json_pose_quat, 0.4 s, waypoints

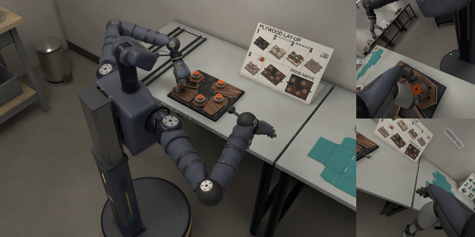R 381 -419 156, 0 0 -100, 100 0 0, 96, tips 15 -12 123, 21 106 124, 4 106 125, -13 107 122, -28 104 102. L 415 152 65, 0 0 -100, 27 96 0, 24, tips 15 -27 124, 24 -66 126, 6 -66 125, -10 -43 56, -22 -42 51. Base. Camera -476 -1035 1351, 41 56 -72, 78 -62 -4
{"right": {"position": [0.381, -0.419, 0.156], "rotation": [0.000, 0.707, 0.707, 0.000], "gripper": 0.096, "thumb": [0.015, -0.012, 0.123], "index": [0.021, 0.106, 0.124], "middle": [0.004, 0.106, 0.125], "ring": [-0.013, 0.107, 0.122], "little": [-0.028, 0.104, 0.102]}, "left": {"position": [0.415, 0.152, 0.065], "rotation": [0.001, -0.138, -0.990, -0.001], "gripper": 0.024, "thumb": [0.015, -0.027, 0.124], "index": [0.024, -0.066, 0.126], "middle": [0.006, -0.066, 0.125], "ring": [-0.010, -0.043, 0.056], "little": [-0.022, -0.042, 0.051]}, "base": [0.000, 0.000, 0.000]}

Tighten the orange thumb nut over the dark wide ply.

{"right": {"position": [0.381, -0.419, 0.155]}, "left": {"position": [0.414, 0.151, 0.065], "rotation": [-0.001, -0.554, -0.833, -0.002], "gripper": 0.009, "thumb": [0.015, -0.043, 0.120], "index": [0.022, -0.055, 0.123], "middle": [0.006, -0.060, 0.123], "ring": [-0.010, -0.042, 0.056], "little": [-0.021, -0.042, 0.051]}}
